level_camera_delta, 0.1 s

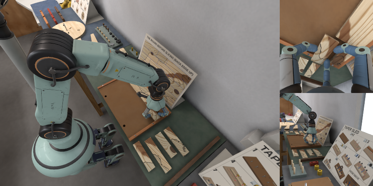R 75 663 297, 1 99 -11, 83 5 55, 42, tips 0 -33 133, 23 15 132, -23 15 132. Base. Camera 693, 0 84 54, 100 0 0

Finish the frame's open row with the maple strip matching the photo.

R499505502500500500485t500507498i498496499m501495498 B500500500
